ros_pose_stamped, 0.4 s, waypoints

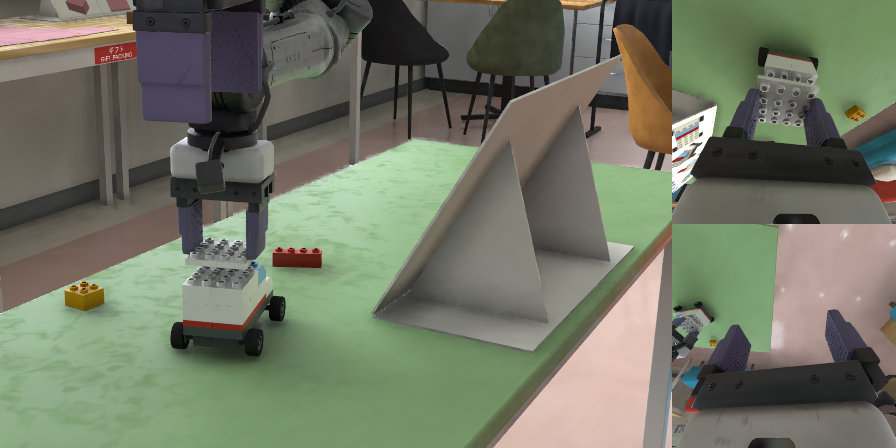R 401 -382 1045, 0 0 -100, 0 -100 0, 94. L 288 3 817, 0 0 -100, -100 0 0, 57. Base. Camera 602 -986 1151, -19 94 -29, 98 20 2
right_pose: {position: {x: 0.4011, y: -0.3823, z: 1.0447}, orientation: {x: 1.000, y: 0.000, z: 0.000, w: 0.001}}
right_gripper: {position: 0.0940}
left_pose: {position: {x: 0.2883, y: 0.0034, z: 0.8167}, orientation: {x: 0.708, y: -0.706, z: -0.001, w: 0.001}}
left_gripper: {position: 0.0566}
base: {forward: 0.0000, left: 0.0000, turn_left: 0.000}

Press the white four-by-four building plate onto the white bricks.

right_pose: {position: {x: 0.4010, y: -0.3817, z: 1.0444}, orientation: {x: 1.000, y: 0.000, z: 0.000, w: 0.001}}
left_pose: {position: {x: 0.2864, y: 0.0004, z: 0.8056}, orientation: {x: 0.709, y: -0.705, z: 0.000, w: 0.001}}
left_gripper: {position: 0.0457}
base: {forward: 0.0000, left: -0.0002, turn_left: 0.000}
